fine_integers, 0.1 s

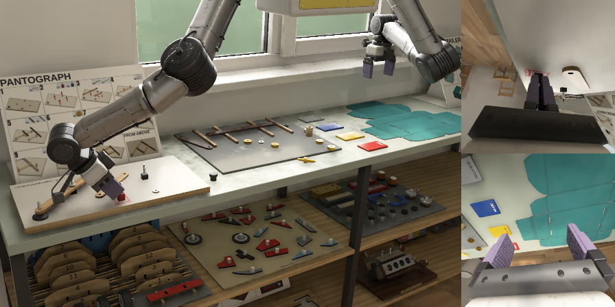R 165 -446 189, 0 0 -100, 0 -100 0, 94. L -45 618 48, -3 -60 -80, 100 -5 0, 4. Base. Camera -1130 929 600, 80 -47 -38, -50 -87 2
16471,-44608,18921,-31399,-29,47,9400,-4503,61812,4846,19001,18134,-6311,448,0,0,0

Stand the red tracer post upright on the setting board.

16477,-44677,18932,-31404,-30,46,9400,-4567,61722,4552,19050,18144,-6196,50,-1,7,2
